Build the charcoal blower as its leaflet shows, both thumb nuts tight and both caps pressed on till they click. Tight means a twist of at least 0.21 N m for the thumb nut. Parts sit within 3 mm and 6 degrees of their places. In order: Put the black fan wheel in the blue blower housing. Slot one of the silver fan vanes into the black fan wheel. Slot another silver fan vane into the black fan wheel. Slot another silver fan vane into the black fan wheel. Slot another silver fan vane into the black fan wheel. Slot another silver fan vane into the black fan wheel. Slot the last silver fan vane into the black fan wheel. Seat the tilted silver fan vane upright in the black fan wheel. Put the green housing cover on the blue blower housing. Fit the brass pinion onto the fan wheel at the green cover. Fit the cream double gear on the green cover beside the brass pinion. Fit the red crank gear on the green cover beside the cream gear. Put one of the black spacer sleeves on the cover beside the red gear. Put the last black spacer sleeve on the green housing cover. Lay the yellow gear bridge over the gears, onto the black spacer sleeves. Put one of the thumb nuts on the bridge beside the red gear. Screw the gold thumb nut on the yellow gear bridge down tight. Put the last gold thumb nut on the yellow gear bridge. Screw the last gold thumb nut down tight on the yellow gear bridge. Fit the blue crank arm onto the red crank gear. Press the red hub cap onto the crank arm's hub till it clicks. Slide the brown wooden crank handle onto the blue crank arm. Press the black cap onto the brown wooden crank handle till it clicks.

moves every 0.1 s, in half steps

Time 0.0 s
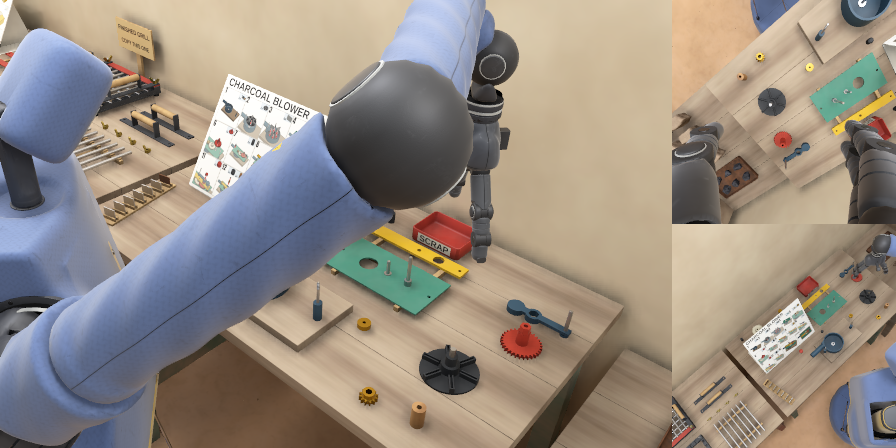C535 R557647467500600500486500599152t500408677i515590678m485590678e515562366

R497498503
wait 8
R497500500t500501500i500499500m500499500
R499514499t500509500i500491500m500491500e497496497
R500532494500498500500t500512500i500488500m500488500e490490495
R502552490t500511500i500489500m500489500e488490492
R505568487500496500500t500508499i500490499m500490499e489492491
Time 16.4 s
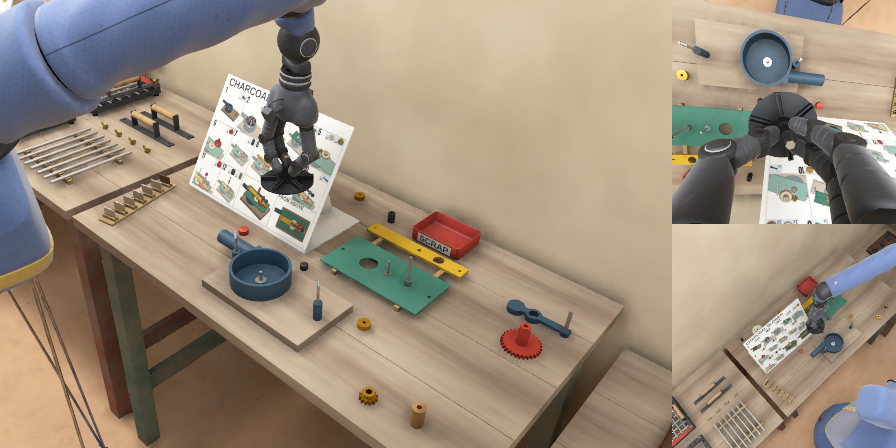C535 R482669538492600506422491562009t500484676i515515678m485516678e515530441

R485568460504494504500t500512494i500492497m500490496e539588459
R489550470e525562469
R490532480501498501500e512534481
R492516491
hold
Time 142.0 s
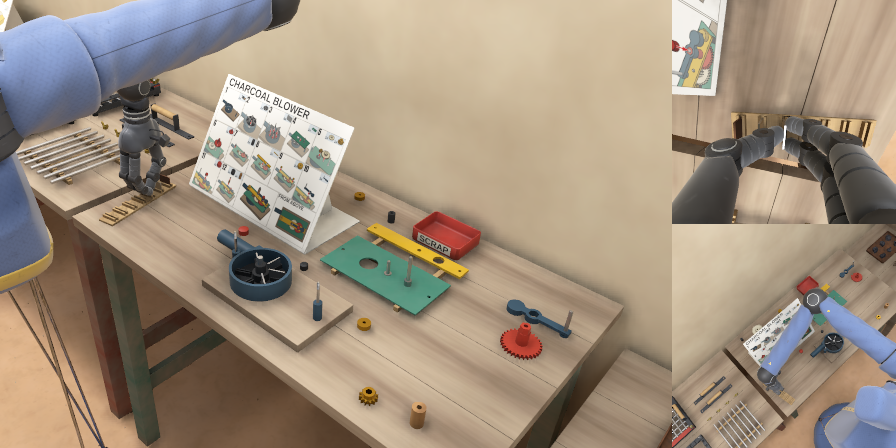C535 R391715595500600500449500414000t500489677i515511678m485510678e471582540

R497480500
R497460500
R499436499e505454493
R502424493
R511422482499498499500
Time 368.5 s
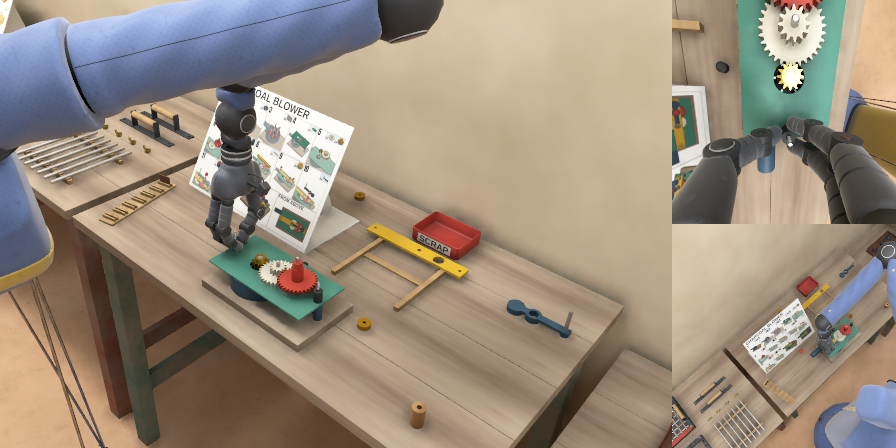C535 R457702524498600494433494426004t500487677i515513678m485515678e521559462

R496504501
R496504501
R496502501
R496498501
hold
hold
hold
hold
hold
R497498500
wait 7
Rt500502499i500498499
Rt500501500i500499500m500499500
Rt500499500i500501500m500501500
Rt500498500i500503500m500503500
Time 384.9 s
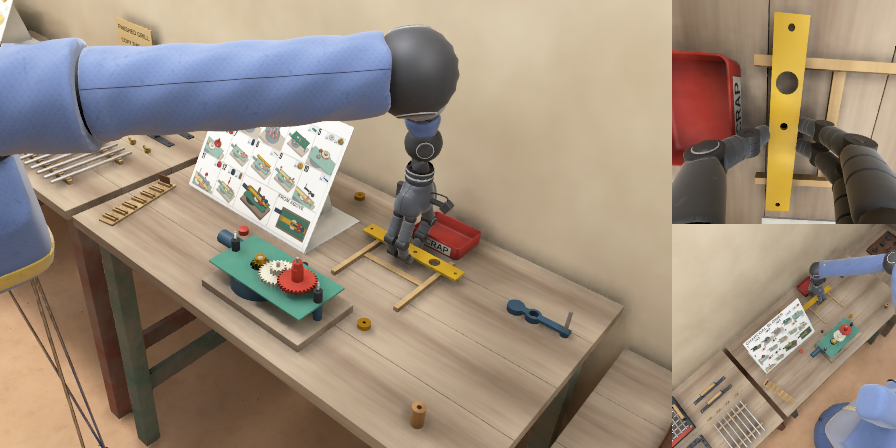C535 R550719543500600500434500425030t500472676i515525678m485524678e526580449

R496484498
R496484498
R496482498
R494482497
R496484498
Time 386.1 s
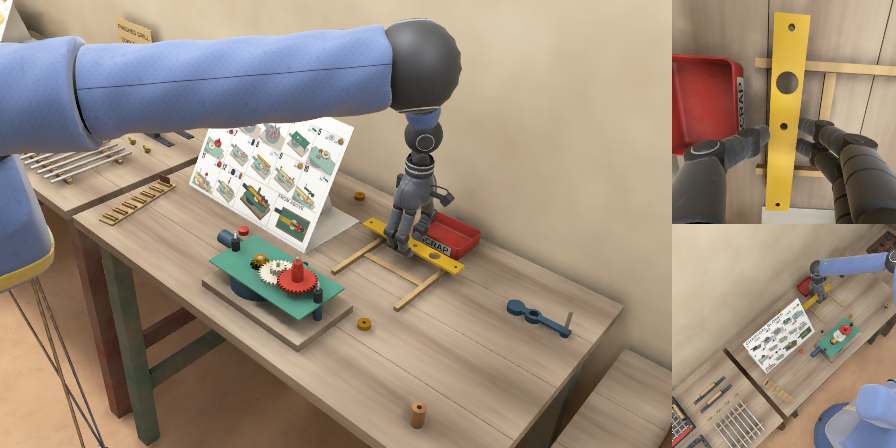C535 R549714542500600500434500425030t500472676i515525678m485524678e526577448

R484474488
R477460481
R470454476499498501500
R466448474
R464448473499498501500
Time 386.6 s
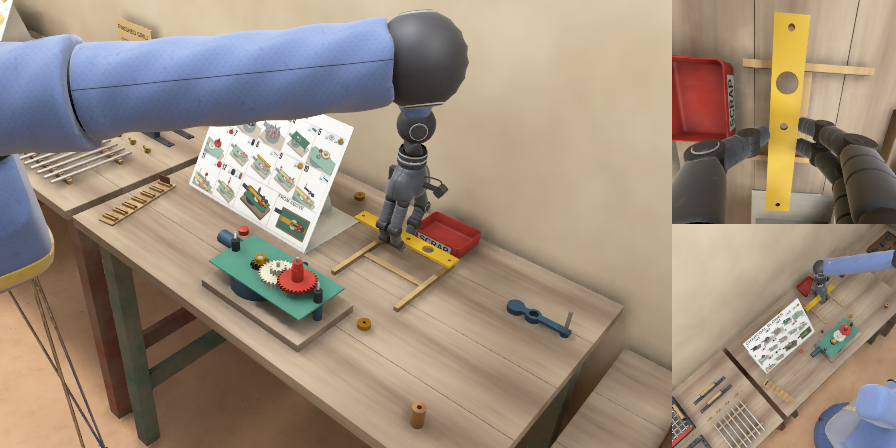C535 R544706537500600500434500425030t500472676i515525678m485524678e527572440

R463446471e499470469
R462448470
R459452470499498501500
R453462467
R449468465
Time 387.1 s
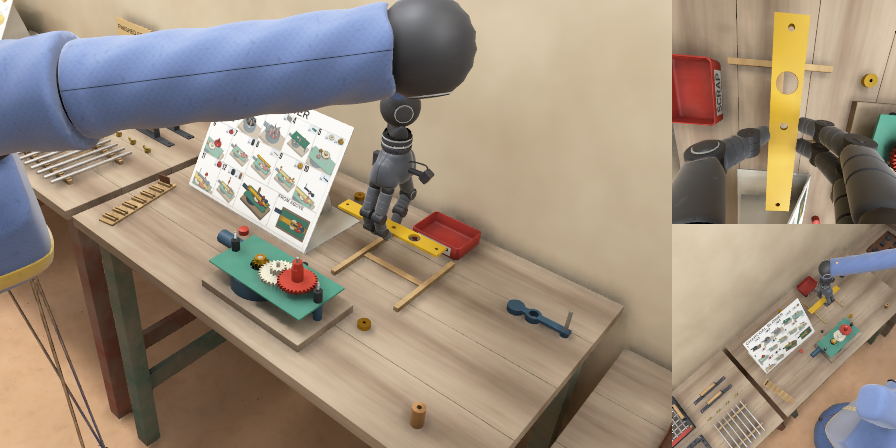C535 R534693529500600500435500424030t500472676i515525678m485524678e526564430

R446472465
R446474465e497488470
R445474464
R444474465
R444474465
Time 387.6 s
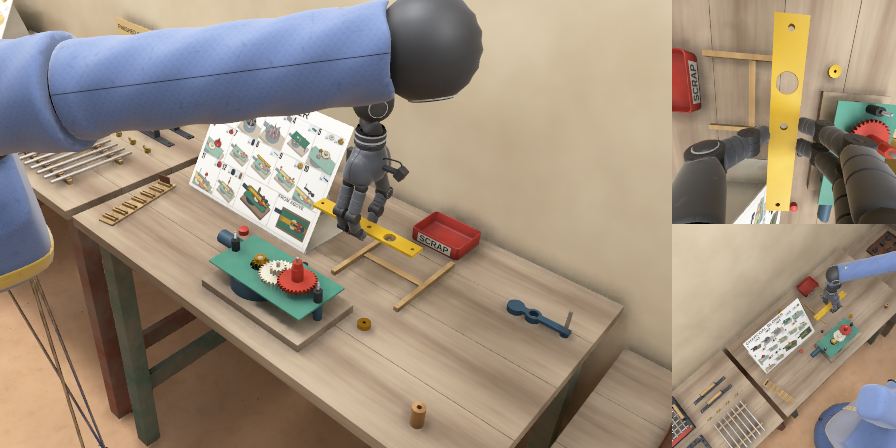C535 R520687519500600499435499424030t500472676i515525678m485524678e526561419

R446476465
R445478464e494492470
R442480466
R439482475
R436490480
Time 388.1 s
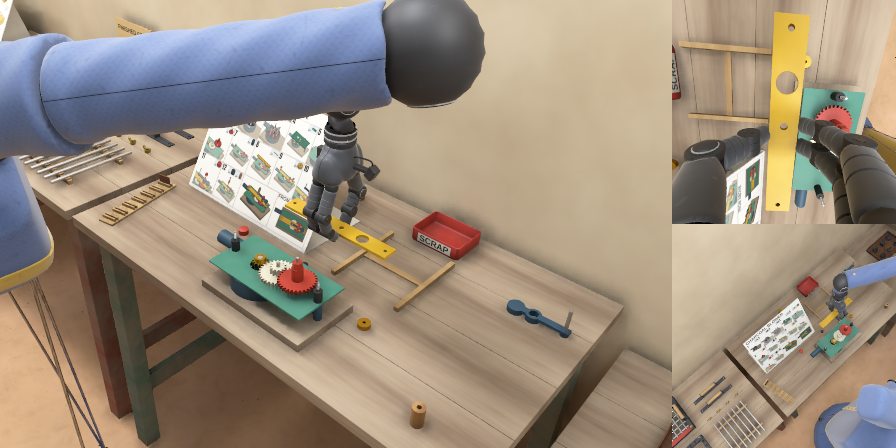C535 R505682510500600500435499424030t500472676i515525678m485524678e524559412

R434496484
R434498487e501500504
R434498487e501496507
R433496486
R433498486
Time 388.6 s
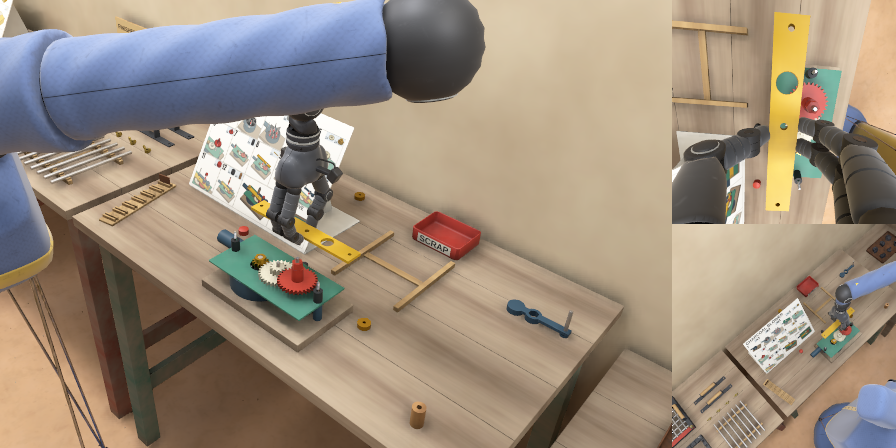C535 R489682506500600499435499424030t500472676i515525678m485524678e525558413

R437500487
R447506489
R461516493
R473528495
R485530498e503518506
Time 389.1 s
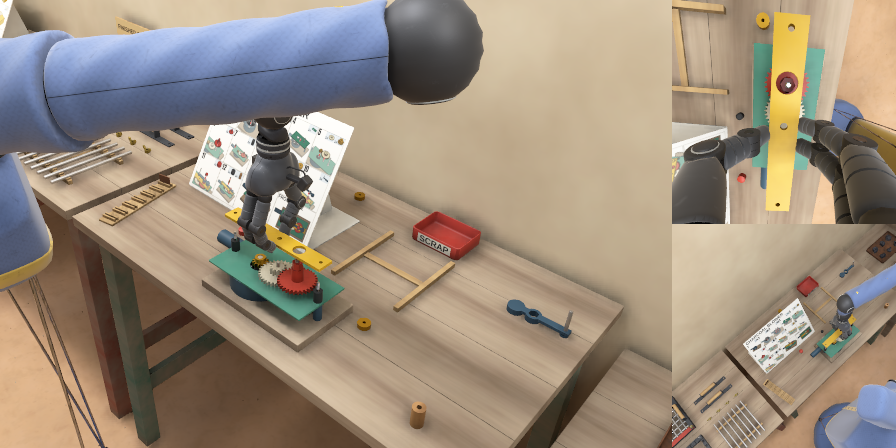C535 R477686504499600499435499424030t500472676i515525678m485524678e526561417

R493524501
R497510500
hold
hold
hold
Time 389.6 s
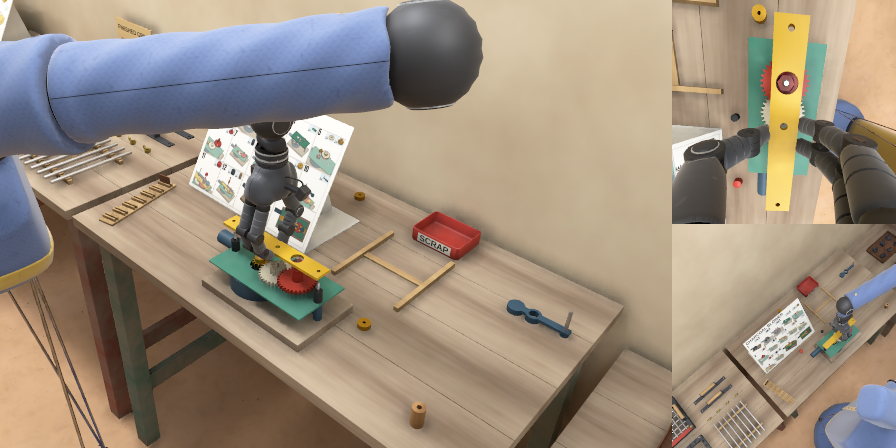C535 R476690503499600499435499424030t500472676i515525678m485524678e526563418

hold
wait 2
R496498501
R496502501
R499504501
R499506501499502499500
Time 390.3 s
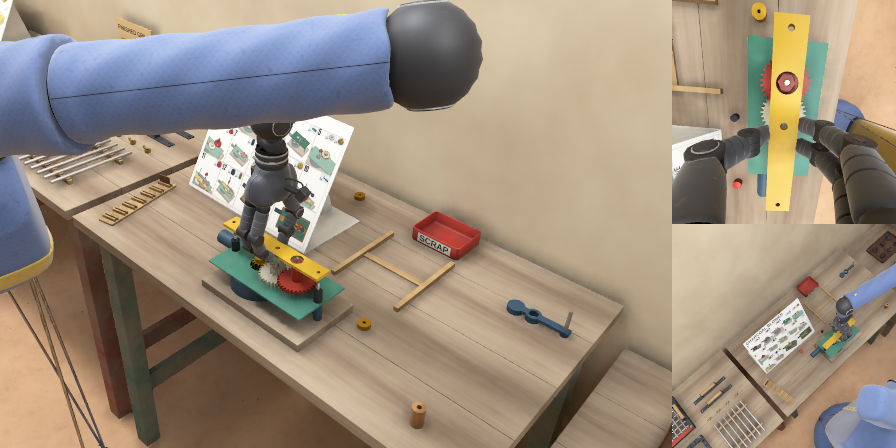C535 R476691504499600499435499424030t500472676i515525678m485524678e526563419

R497508500
R497508500
R497508500
R497506500
R497504500
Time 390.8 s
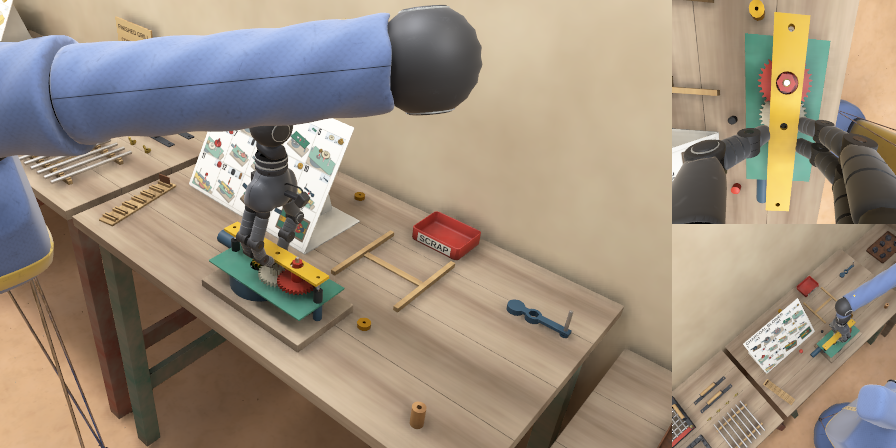C535 R477694504499600498435498424030t500472676i515525678m485524678e526565420

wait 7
R497498500
hold
R499500501
hold
R497500500
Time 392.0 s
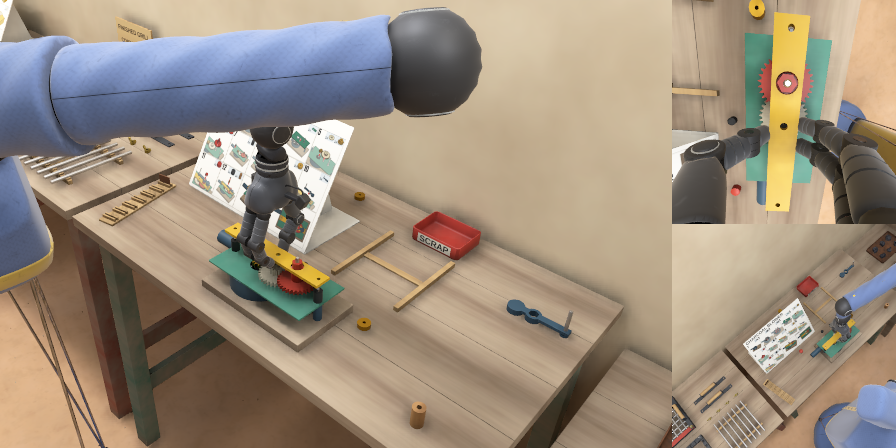C535 R477695504500600498435499424030t500472676i515525678m485524678e526566420

hold
R497500500
hold
R497500500
R497500500
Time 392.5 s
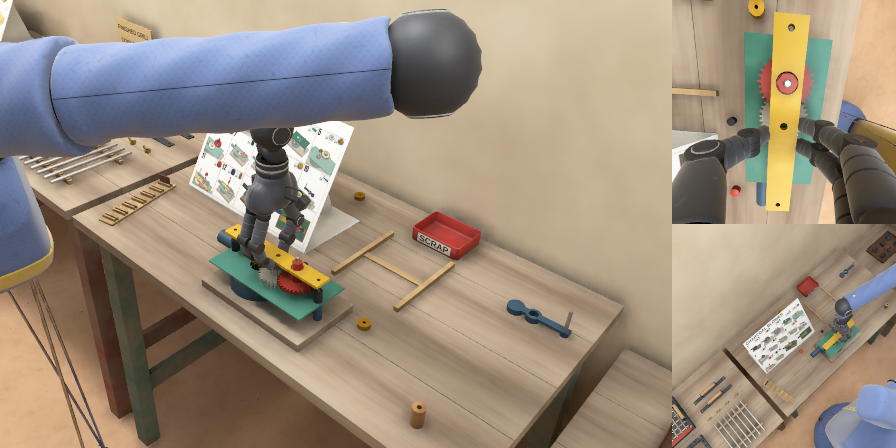C535 R477695504500600498435499424030t500472676i515525678m485524678e526566421

R497500500
R497500500
R497502500
R496504501
R496504501
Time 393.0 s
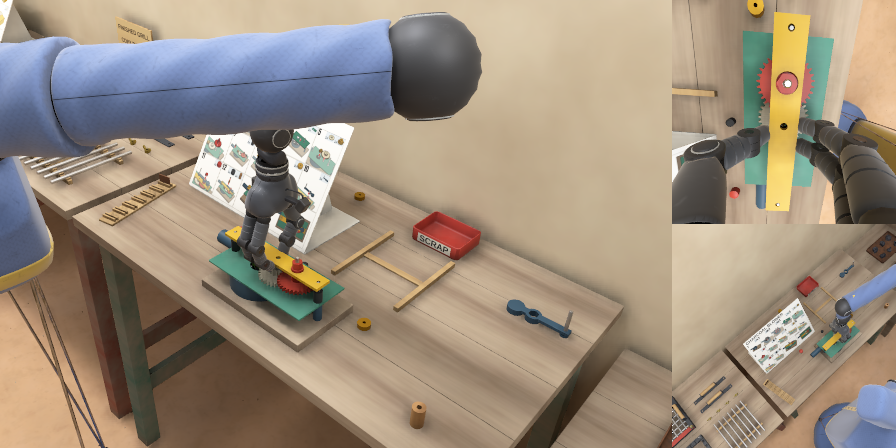C535 R477697504500600498435499424030t500472676i515525678m485524678e527567421

R497502500
R497502500
R497502500
R497502500
R497500500
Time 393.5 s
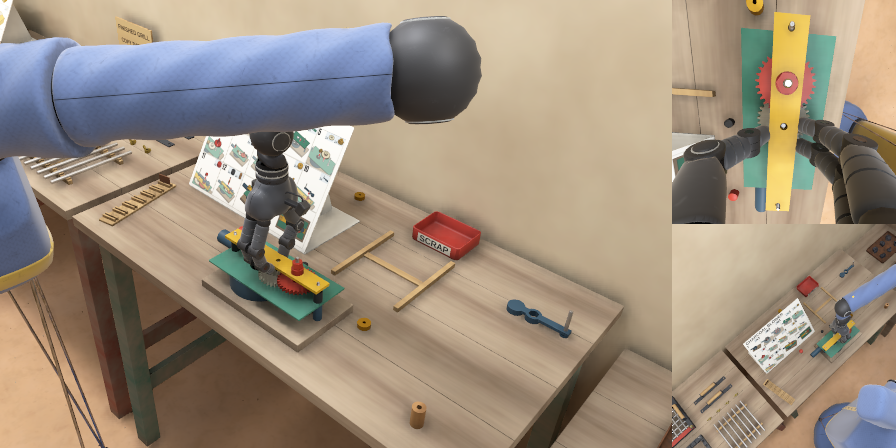C535 R477698504500600498435499424030t500472676i515525678m485524678e527568421

R497500500
R497500500
R497502500
R497502500
R497502500
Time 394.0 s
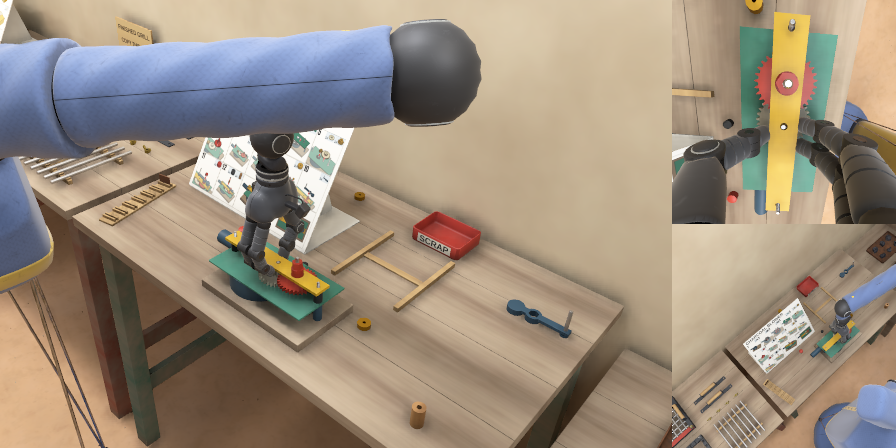C535 R477699504500600498435499424030t500472676i515525678m485524678e527569421

hold
R497500500
R497500500
R497500500
R496502501
hold
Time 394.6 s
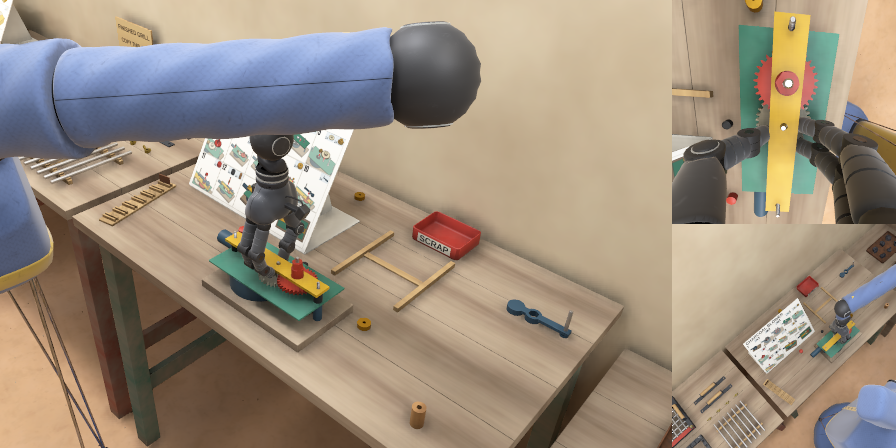C535 R477700504500600499435499424030t500472676i515525677m485524678e527570421

R497496500
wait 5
Rt500511497i500491497m500491497
Rt500501500i500499500m500499500
Rt500499500i500501500m500501500
Rt500498500i500503500m500503500
Rt500497500i500504500m500504500
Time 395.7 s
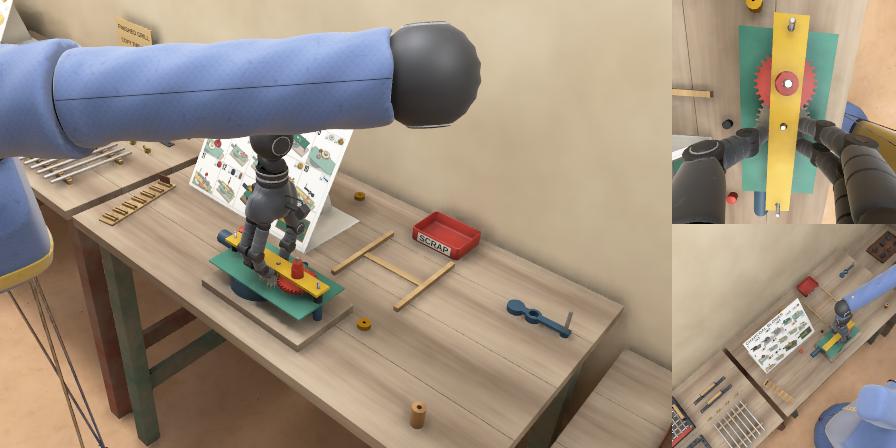C535 R477700504500600499435499424034t500470676i515527678m485526678e527570421

Rt500493500i500509500m500509500
Rt500493500
Rt500496500
hold
hold
hold
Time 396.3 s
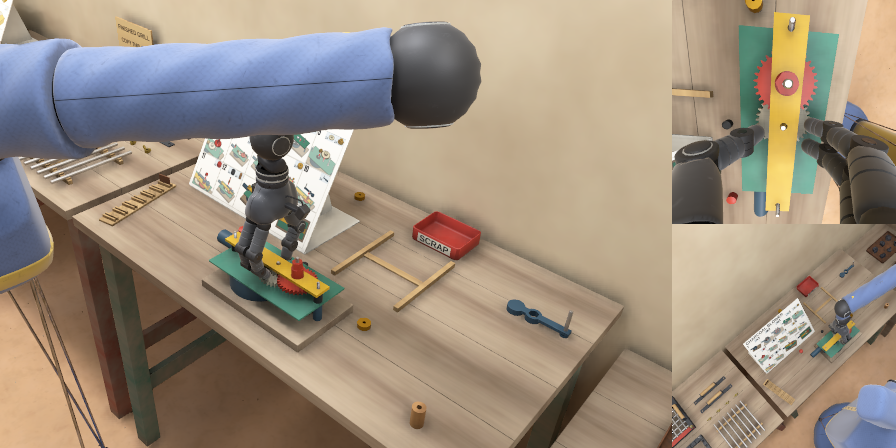C535 R477700504500600498435499424050t500463676i515535678m485535678e527570421

hold
R497492500
R496484501
R496476501
R499474501
R499478501
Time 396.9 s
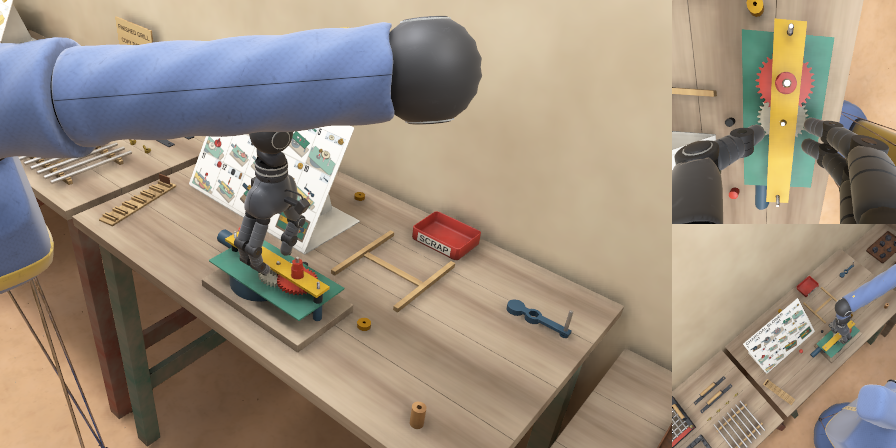C535 R477697504500600499435499424050t500463676i515535678m485535678e527568420

hold
hold
hold
R499480499
R500460497
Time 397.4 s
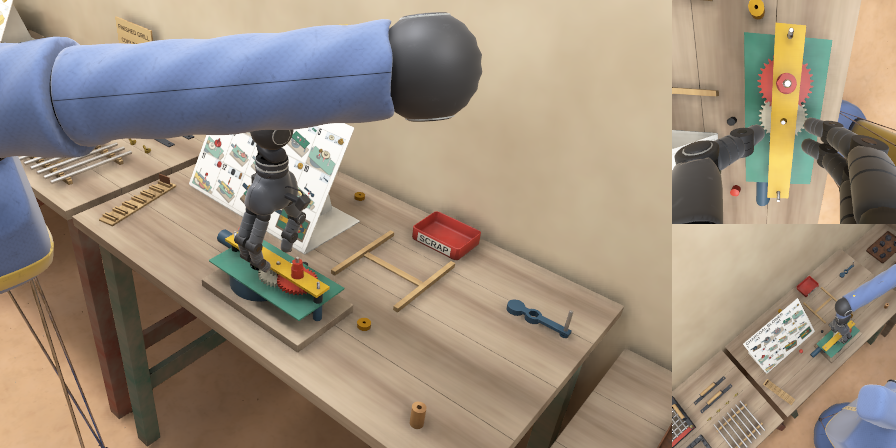C535 R477694504500600498435499424050t500463676i515535678m485535678e526566420

R506442495
R517436489e489464458
R538450482e490474441
R558474474e490494430
R574490468500502500500e491510422
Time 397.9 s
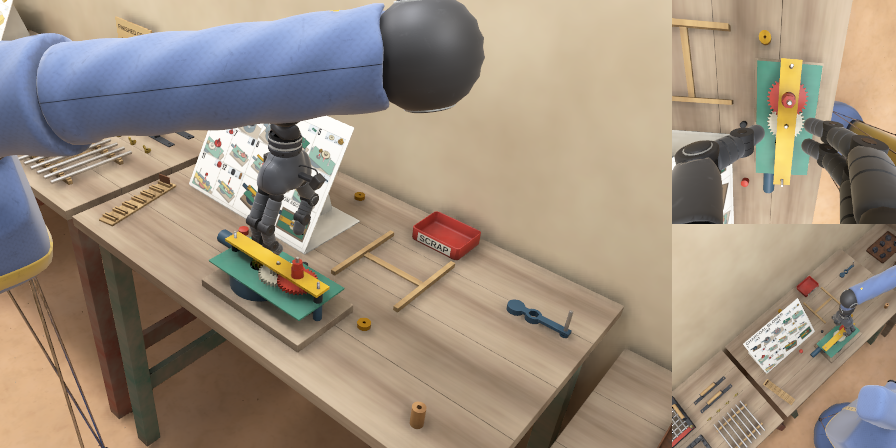C535 R483682501500600499435499424050t500463676i515535678m485535678e524560408

R584498464e489516420
R585500463501502499500e486516426
R582502466e487516433
R578508467500502497500e488518443
R569520469500502497500e491522454
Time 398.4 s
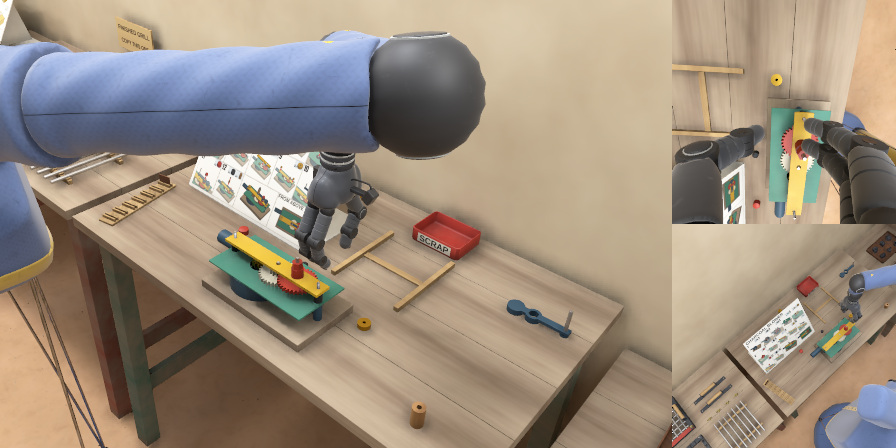C535 R507683490499600500433499425050t500463676i515535678m485535678e521563390

R558542471e496530466
R545560475e500534479
R532566479e502536487
R523560484e502534490
R516546488e500524492
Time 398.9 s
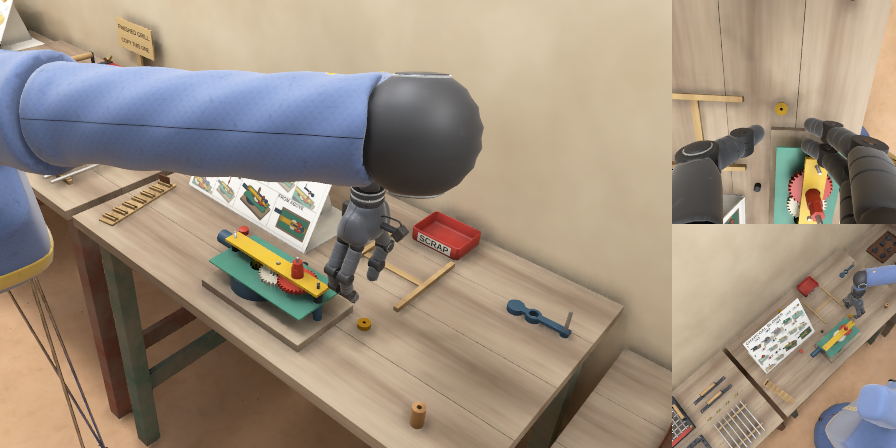C535 R520698484499600500433499426050t500463676i515535678m485535678e521571385

R509534492
R504516496
hold
hold
hold
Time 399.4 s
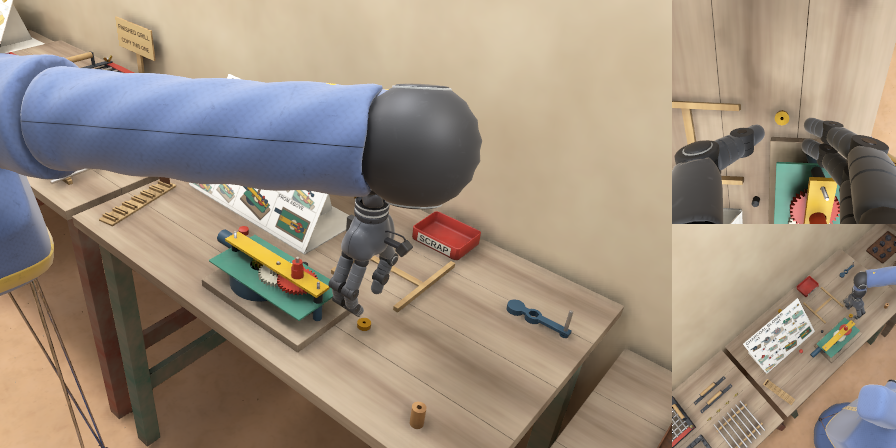C535 R521703483500600500433500426050t500463676i515535678m485535678e521573385

Rt500497501i500503501m500503501
Rt500484505i500516504m500516504
Rt500469505i500535504m500536504
Rt500457501i500542501m500542501
Rt500460496i500539496m500539496
Rt500476495m500524495
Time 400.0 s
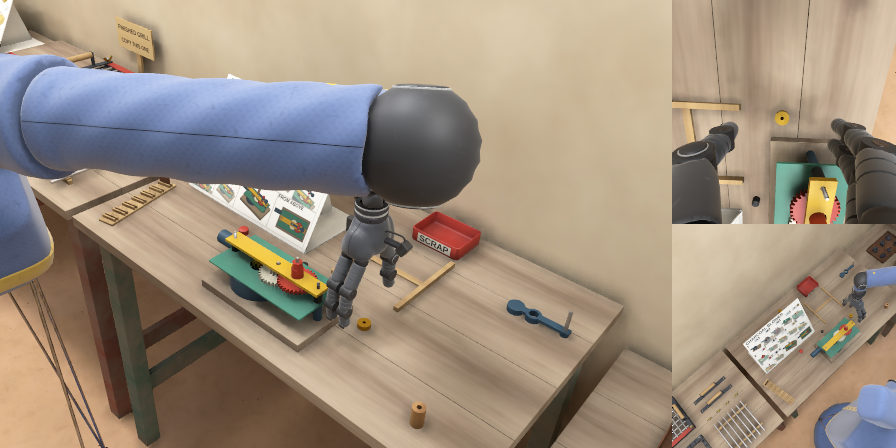C535 R521703483500600500433500426136t500420680i515579681m485578681e521573385

Rt500488497i500512497
Rt500496499
Rt500498499
R497500500t500508499i500491500m500492500
R497506500t500512499i500488500m500488500
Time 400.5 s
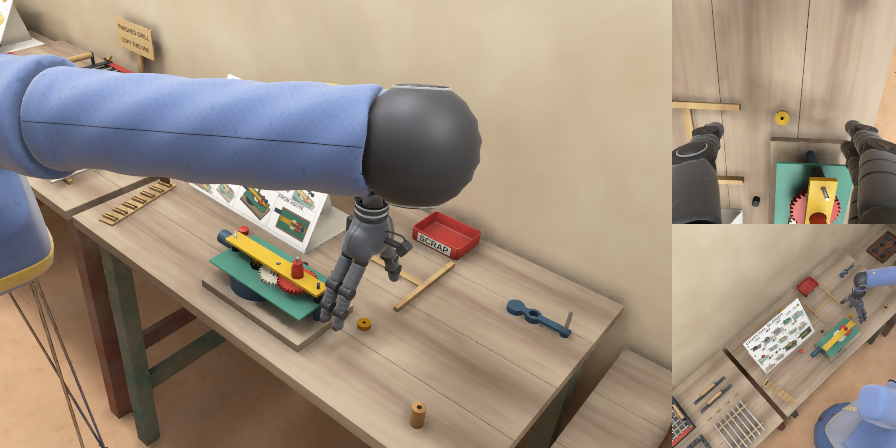C535 R521703483500600500433500426152t500408677i515590678m485590678e521573385

R499512501t500511500i500489500m500489500
R500520503499500501500t500509499i500490499m500490499
R500526503t500507500i500489500m500489500
R500528503499500501500t500507500i500489500m500489500
R500528500t500506500i500489500m500488500
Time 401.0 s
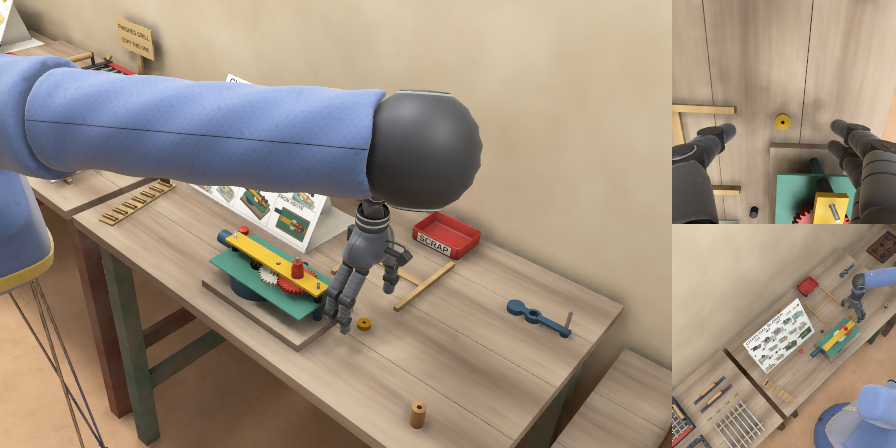C535 R522710484499600499433498426121t500426677i515569678m485569678e522576388

R501528501499500501500t500507500i500489500m500489500
R499530501t500507500i500489500m500489500
R500530503499500501500t500508500i500489500m500488500e504534507
R500526503t500508500i500489500m500488500e503536503
R499524501t500509500i500489497m500488496e503526503
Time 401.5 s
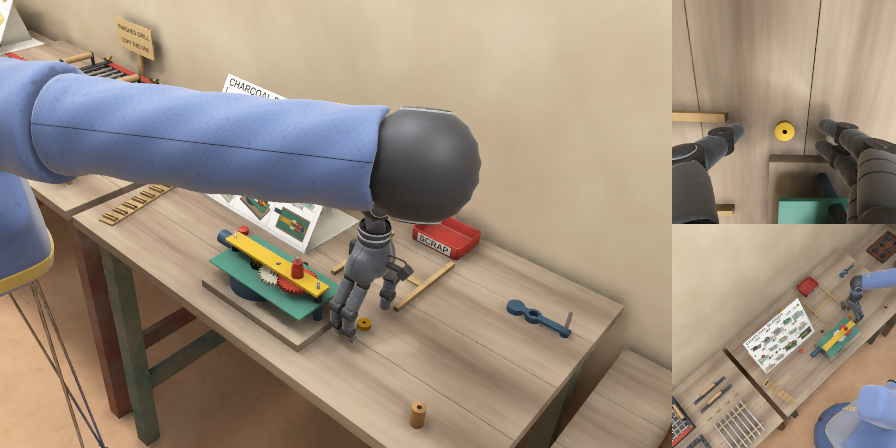C535 R523718484497600497433496426093t500437677i515553678m485552678e523582391

R499516501500500500500t500509500i500488492m500488490e503512506
R497514500t500510500i500488487m500487484e501512504
R496514498t500511500i500488485m500489486
Rt500513496i500491489m500497492
Rt500513495i500497495m500497497
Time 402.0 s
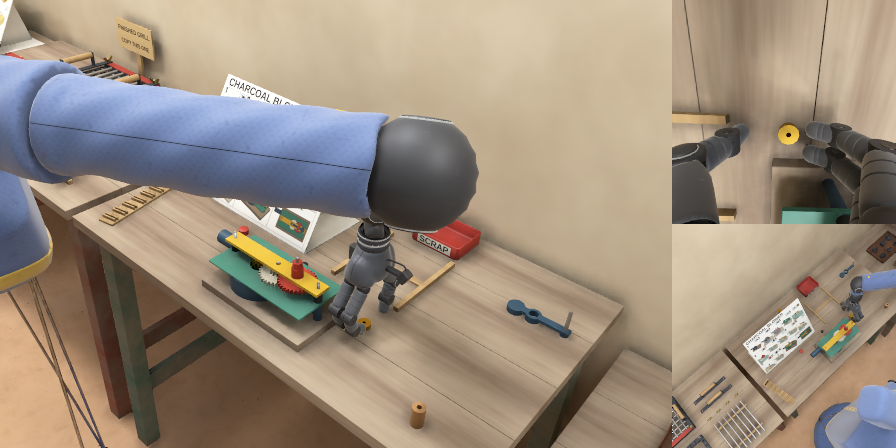C535 R523720485499600499433499426069t500443676i515535663m485534662e523584390

R493510495t500514493i500498499
Rt500514490i500499500
Rt500515490i500498499
Rt500511497i500495498m500494498
R497496500t500511498i500491496m500490496
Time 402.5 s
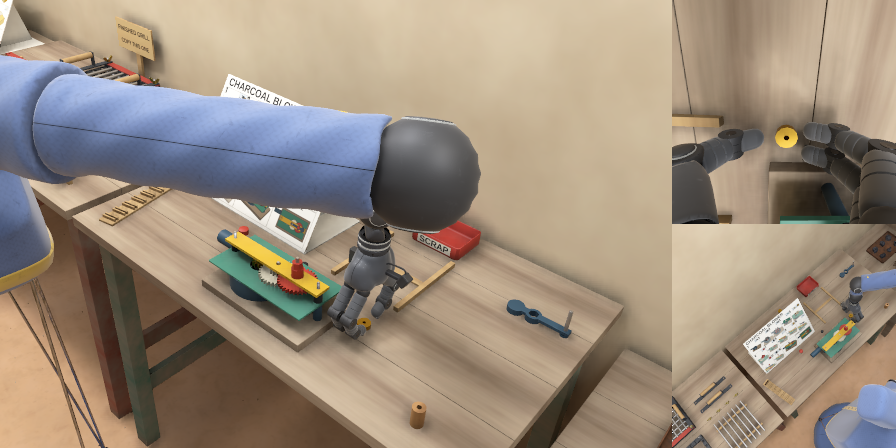C535 R523722484497600498433497426043t500466663i515530660m485531660e524584391

Rt500495502i500501501m500501500
R497494500t500499495
Rt500501495i500503502m500503502
Rt500502496i500503501m500502501
Ri500502500
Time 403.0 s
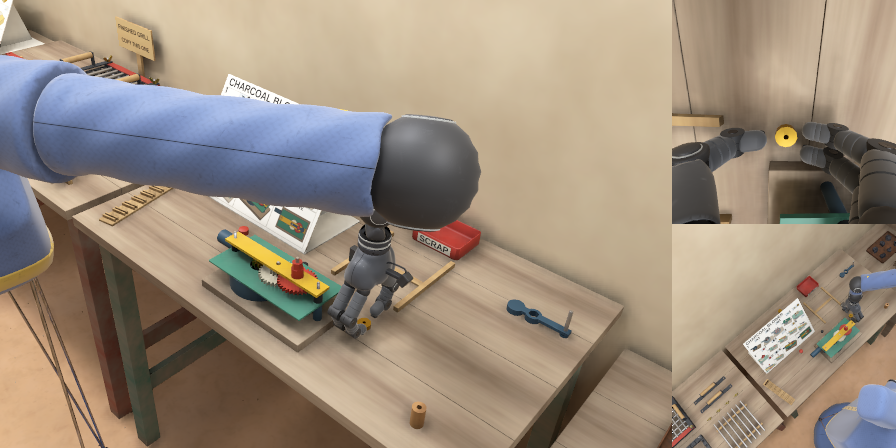C535 R523721484497600497433496426040t500468659i515531660m485531660e524584391

hold
hold
R497500500
hold
R497502500
R497502500
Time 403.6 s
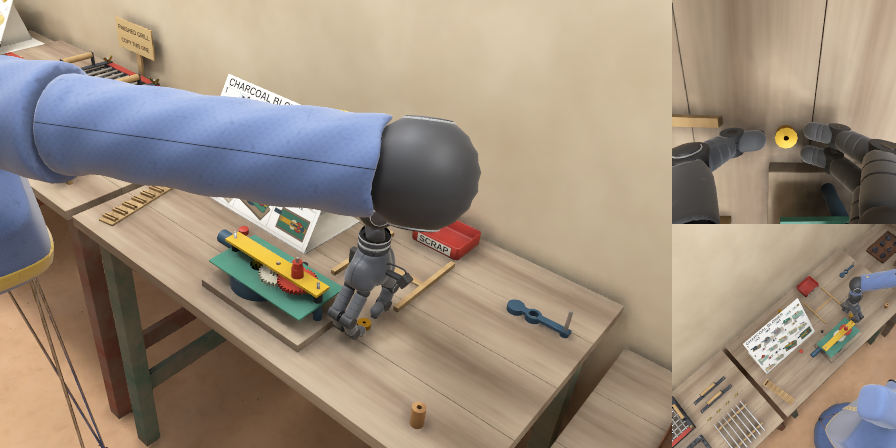C535 R523722484497600497433496426041t500468659i515532660m485531660e524584392

R497502500
R497502500
R497502500
R497502500
hold
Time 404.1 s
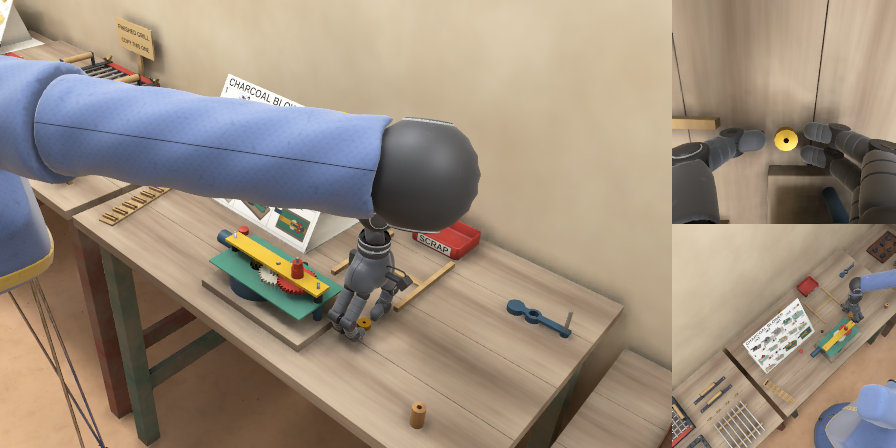C535 R523723484497600497433496426041t500468659i515532660m485531660e524585392

R497502500
R497502500
R497502500
R497502500t500499500
R497496500t500499500
R497496500
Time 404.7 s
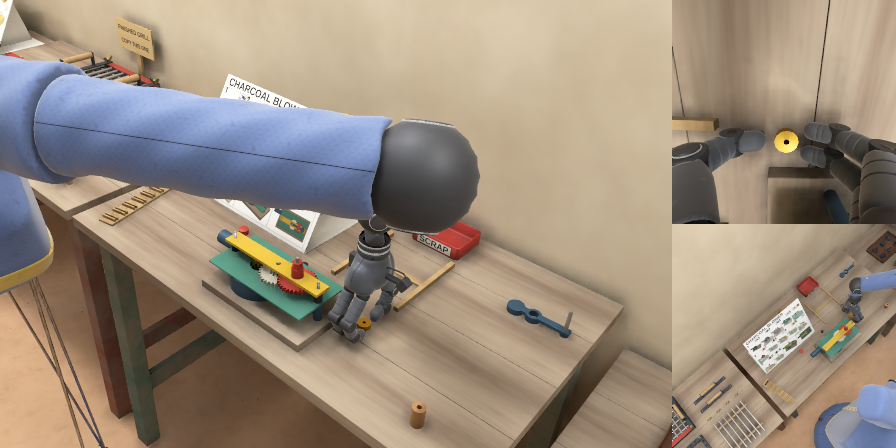C535 R523724484497600497433496426042t500467658i515532660m485531660e524585392

hold
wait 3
Rt500503500i500497500m500497500
Rt500506500i500495500m500495500
Ri500495500m500495500
Ri500495500m500495500
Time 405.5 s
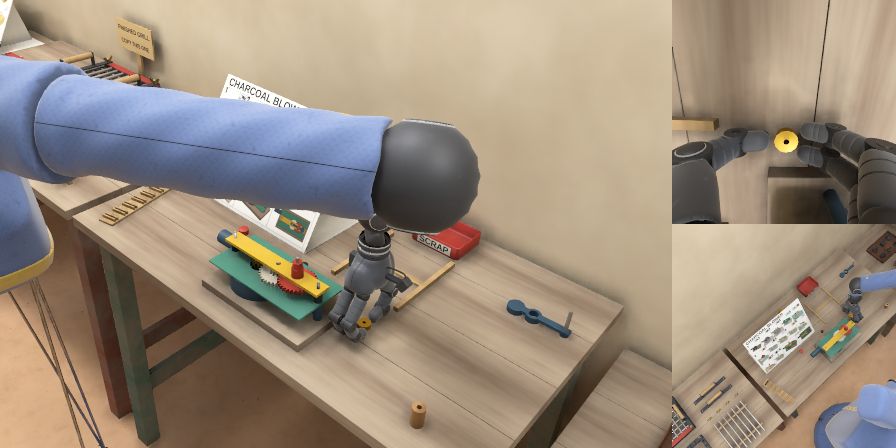C535 R523724484497600497433496426032t500472659i515527660m485527660e524585392

Rt500502500i500495500m500495500
Rt500502500i500495500m500495500
Rt500503500i500495500m500495500
Rt500503500i500495500m500495500
Rt500504500i500495500m500495500
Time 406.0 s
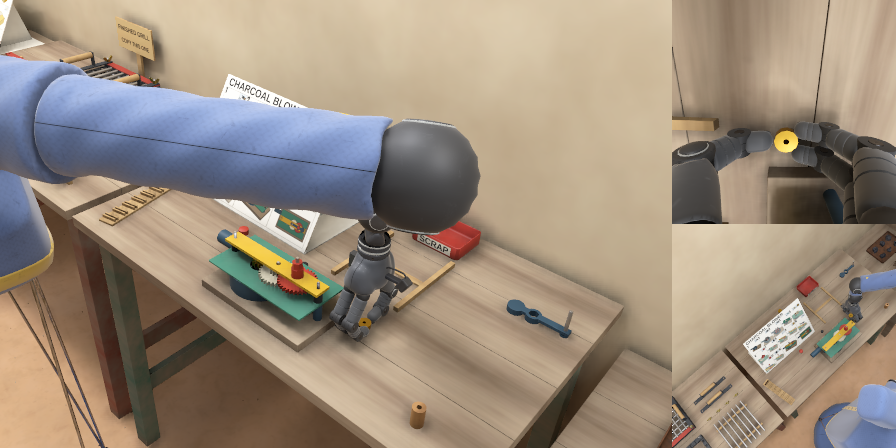C535 R523724484497600497433496426022t500476659i515520660m485520660e524585392

Rt500504500i500495500m500495500
Rt500504500i500495500m500495500
Rt500500499i500499499m500499499
Rt500503497i500497498m500497498
R497500500t500507495i500494496m500495496
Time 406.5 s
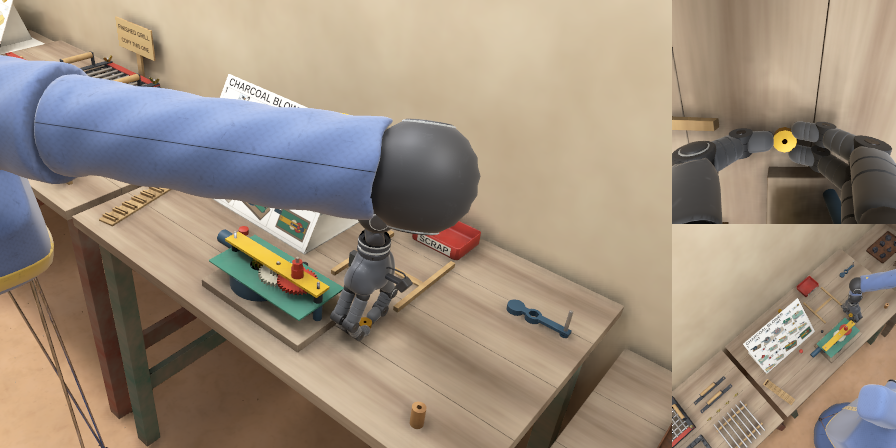C535 R523724484497600497433496426017t500478658i515517660m485516660e524585392

Rt500509495i500493496m500493496
Rm500494497
R497498500t500509497i500492497m500493498
R497500500
hold
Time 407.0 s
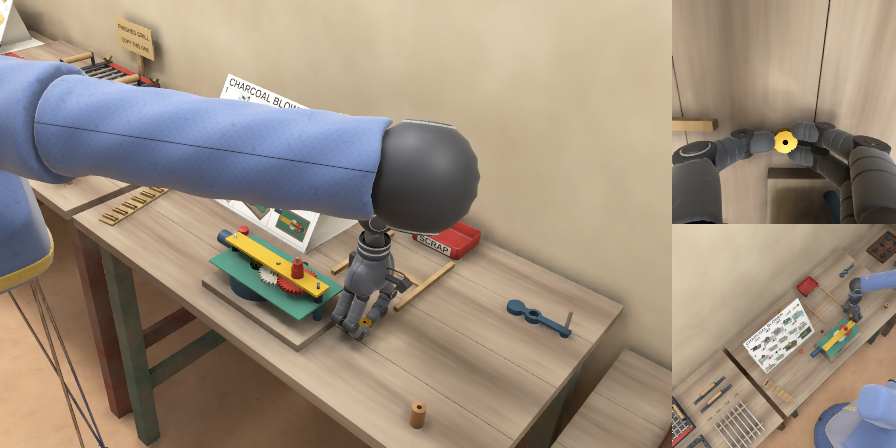C535 R523724484497600497433496426014t500479658i515517659m485515659e524586392

Rm500493497
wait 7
R497498500
hold
hold
hold
hold
R497494500
R499492501
R499486501
R497482500
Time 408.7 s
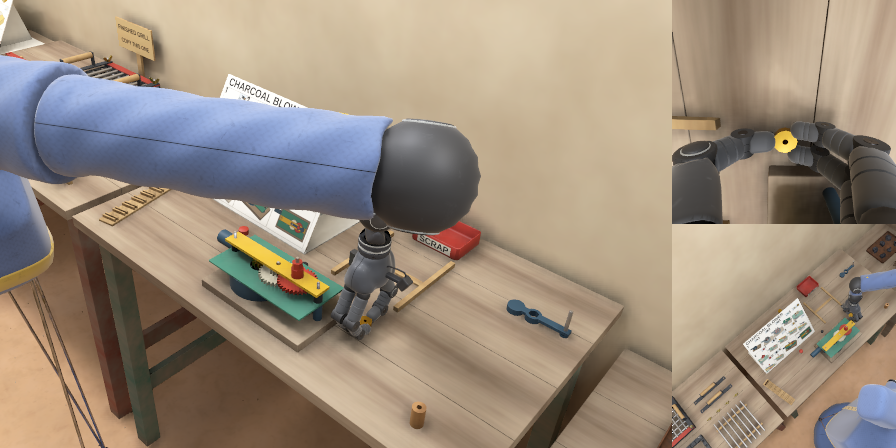C535 R523723484497600497433496426014t500479658i515517660m485515659e524585392

R497480500
R496480501
R497480503
R499482501
R499486501
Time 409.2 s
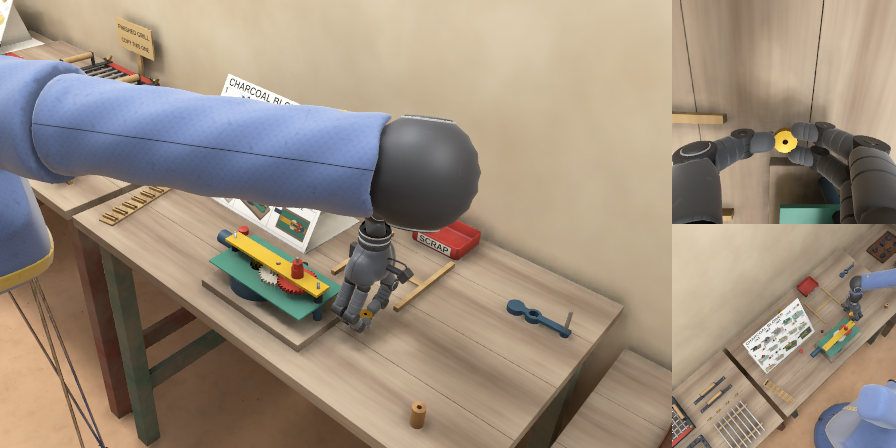C535 R523719484497600497433496426014t500479658i515517660m485515659e523584391

R497490500
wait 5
R497498500
hold
hold
hold
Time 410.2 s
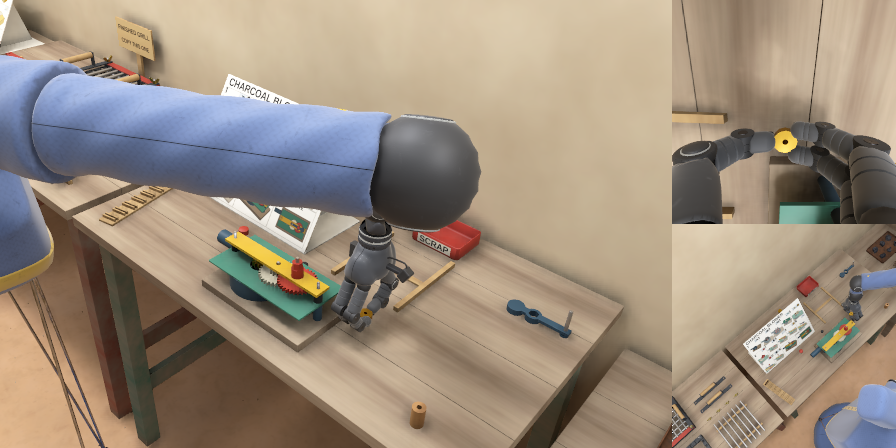C535 R523718484497600497433496426014t500479658i515517660m485515659e523583390

R497482500
R496466501
R496446501
R493432501e495470491
R487424501
